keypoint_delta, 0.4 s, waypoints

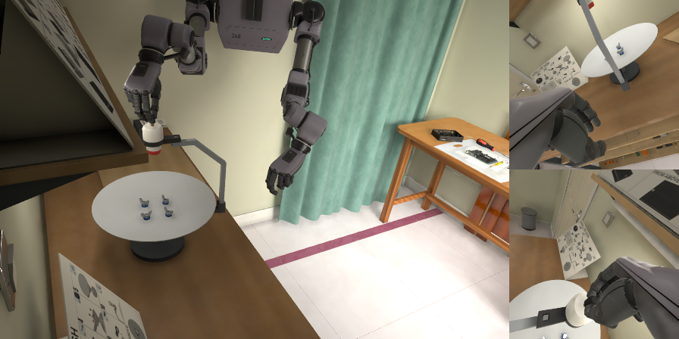R -238 412 950, 8 100 3, -29 5 -95, 7, tips 15 36 124, 22 61 125, 5 55 125, -12 43 56, -28 40 51. L 133 653 1020, 0 100 0, 75 0 67, 23, tips 15 -28 124, 22 -66 125, 5 -65 125, -11 -40 66, -27 -38 60. Base. Camera 857, 4 50 86, 100 -9 0

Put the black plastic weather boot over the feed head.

R500504499499501494503500507t501509497i499492497m500498499r500500500l500500500 L500500500503500503497500497t500500500i500500500m500500500r500500500l500500500
